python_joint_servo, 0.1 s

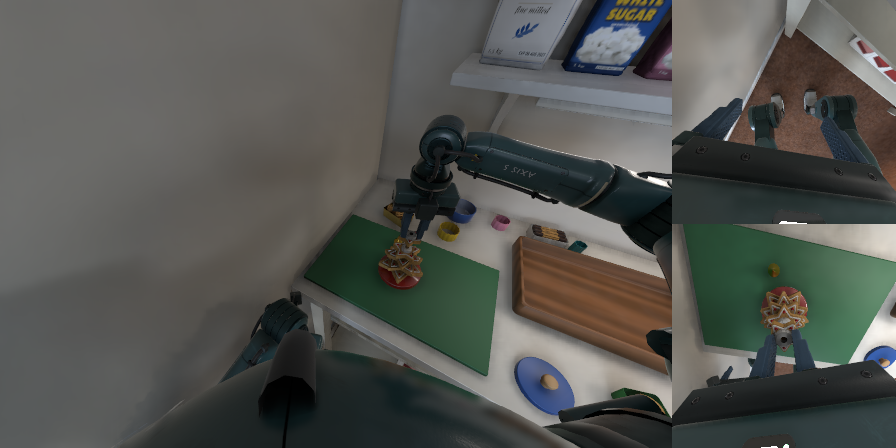R joints 77 52 -76 110 -96 96 -109, 435 -226 943, 0 0 -100, -27 -96 0, 23. L joints 2 8 -43 111 8 -107 26, 284 48 714, 0 -1 -100, -34 -94 1, 110. Torso joints 383. Base. Camera 110 -12 1314, 71 -10 -70, -14 -99 0
right.servo_j([1.351, 0.915, -1.321, 1.912, -1.672, 1.682, -1.894])
right.gripper.move(0.023)
left.servo_j([0.042, 0.132, -0.753, 1.939, 0.136, -1.872, 0.445])
left.gripper.move(0.110)
torso.move(0.383)
base.move(0.000, 0.000, 0.000)

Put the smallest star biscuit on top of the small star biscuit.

right.servo_j([1.345, 0.915, -1.323, 1.912, -1.678, 1.675, -1.895])
right.gripper.move(0.018)
